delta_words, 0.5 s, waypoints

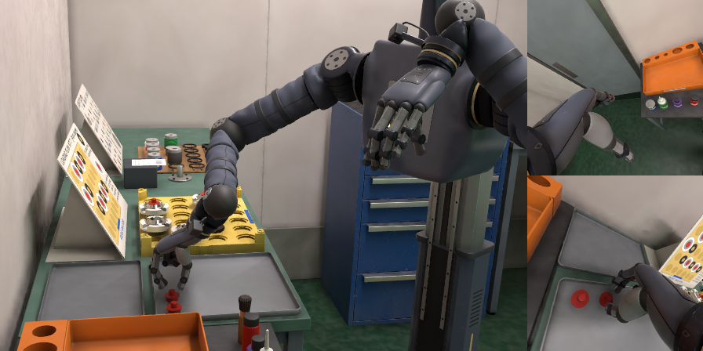R -180 657 1381, 0 100 0, -97 0 25, 25, tips 15 27 124, 24 67 126, 6 67 126, -9 40 66, -21 39 59. L 209 252 1000, 0 100 0, 76 0 65, 96, tips 15 12 123, 21 -106 124, 4 -106 125, -13 -107 122, -28 -104 102. Base. Camera 1524, 1 28 96, 100 -3 0

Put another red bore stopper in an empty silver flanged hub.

R down 13 near 1 tipaway 0 close 18t500508500i500487500m500489500r500500500l500500500 L right 0 B500500500
